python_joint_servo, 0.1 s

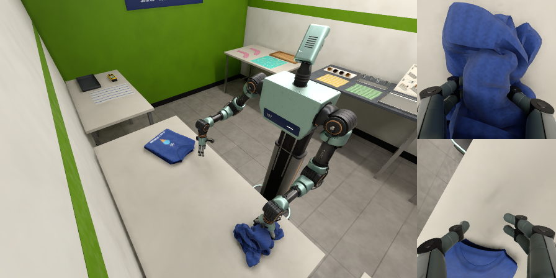R joints -10 35 108 34 -95 -30, 371 -383 902, 0 0 -100, 76 65 0, 60, tips 0 -39 146, 12 38 147, -12 38 147. L joints 0 3 92 3 -92 -90, 415 253 824, 0 0 -100, 0 100 0, 52, tips 0 34 145, 12 -35 146, -12 -36 146. Torso joints 850. Base. Camera 912 438 1895, -44 -61 -67, -81 59 0
right.servo_j([-0.170, 0.604, 1.883, 0.590, -1.656, -0.529])
right.gripper.move(0.060)
right.move_thumb(0.000, -0.039, 0.146)
right.move_index(0.012, 0.038, 0.147)
right.move_middle(-0.012, 0.038, 0.147)
left.servo_j([-0.007, 0.051, 1.609, 0.056, -1.600, -1.568])
left.gripper.move(0.052)
left.move_thumb(0.000, 0.034, 0.145)
left.move_index(0.012, -0.035, 0.146)
left.move_middle(-0.012, -0.036, 0.146)
torso.move(0.850)
base.move(0.000, 0.000, 0.000)

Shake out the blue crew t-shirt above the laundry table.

right.servo_j([-0.169, 0.604, 1.882, 0.590, -1.657, -0.529])
right.move_thumb(0.000, -0.038, 0.146)
right.move_index(0.012, 0.038, 0.146)
right.move_middle(-0.012, 0.038, 0.146)
left.servo_j([-0.006, 0.048, 1.601, 0.048, -1.593, -1.568])
left.gripper.move(0.083)
left.move_thumb(0.000, 0.052, 0.145)
left.move_index(0.012, -0.050, 0.146)
left.move_middle(-0.012, -0.050, 0.146)
